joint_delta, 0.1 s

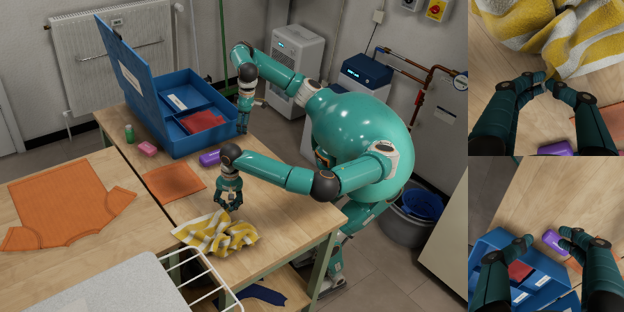R joints 140 77 -73 115 119 -101 22, 426 -172 972, 0 0 -100, 63 78 0, 39, tips 0 -29 146, 12 28 147, -12 27 147. L joints 130 48 -83 74 -77 91 31, 606 89 855, 0 0 -100, 92 -39 0, 0, tips 0 7 143, 12 -8 145, -12 -7 144. Torso joints 306. Base. Camera 1048 989 1925, -34 -68 -64, -91 42 4

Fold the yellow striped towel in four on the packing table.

R500500500500500500500501t500500500i500500500m500500500 L501538512578507503480500t500476484i500521489m500519490 B500500500
